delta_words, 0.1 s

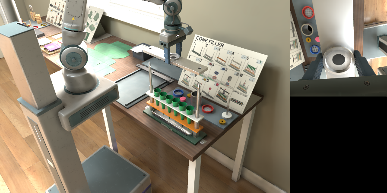R 85 502 980, 0 100 0, -74 0 -67, 58. Base. Camera 832, -4 58 81, 100 7 0

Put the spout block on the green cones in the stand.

R left 5 down 3 near 40 tipaway 0 close 10 B500500500
